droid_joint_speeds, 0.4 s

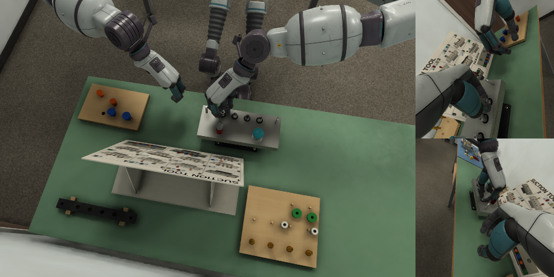R joints 123 67 -81 132 88 -59 8, 576 -148 899, 0 0 -100, 53 85 0, 32, tips 21 32 153, 34 84 155, 9 85 154. L joints -28 134 65 134 58 -53 49, 625 44 894, 21 13 -97, -67 74 -4, 0, tips 22 -43 153, 24 -73 155, 9 -54 84. Torso joints 279. Base. Camera 1052 104 1772, -35 -10 -93, -19 98 -3

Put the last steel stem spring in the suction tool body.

[0.00, 0.00, 0.00, 0.00, 0.00, 0.00, 0.00, 0.73, 0.000, 0.000, 0.000, 0.000, 0.000, 0.000, 0.000, 0.000, 0.000, -0.01, 0.00, 0.00, 0.00, -0.02, 0.00, 0.01, 1.00, 0.000, 0.000, 0.000, 0.000, 0.000, 0.000, 0.000, 0.000, 0.000, 0.000, 0.000, 0.000, 0.000]
